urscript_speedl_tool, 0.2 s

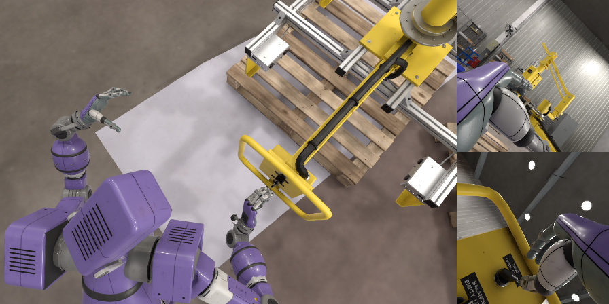R 144 1008 111, 79 -8 61, -36 -87 35, 27, tips 15 26 124, 21 68 126, 4 68 125, -13 69 122. L -345 814 350, 96 -6 -27, -23 38 -90, 96, tips 15 12 123, 21 -106 124, 4 -106 125, -13 -107 122. Camera 1781, 0 97 26, 100 0 0

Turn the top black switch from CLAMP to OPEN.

speedl(in_tool([0.002, 0.003, 0.002, 0.01, 0.00, -0.02]), a=5) # right
rq_move(181) # right
set_thumb([0.000, 0.000, 0.000]) # right
set_index([0.000, 0.000, 0.000]) # right
set_middle([0.000, 0.000, 0.000]) # right
set_ring([0.000, 0.000, 0.000]) # right
speedl(in_tool([0.000, 0.000, 0.000, 0.00, 0.00, 0.00]), a=5) # left
rq_move(0) # left
set_thumb([0.000, 0.000, 0.000]) # left
set_index([0.000, 0.000, 0.000]) # left
set_middle([0.000, 0.000, 0.000]) # left
set_ring([0.000, 0.000, 0.000]) # left
